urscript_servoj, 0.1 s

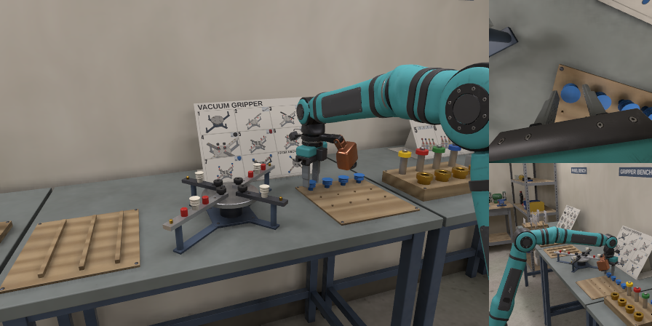R joints 5 17 87 0 76 149, 818 -70 31, 0 0 -100, 44 -90 0, 45. Camera -25 487 412, 89 -35 -30, -37 -93 -2
servoj([0.0921, 0.2897, 1.5136, 0.0007, 1.3347, 2.5920])
rq_move(150)

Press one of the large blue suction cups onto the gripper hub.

servoj([0.0920, 0.2920, 1.5258, 0.0003, 1.3201, 2.5923])
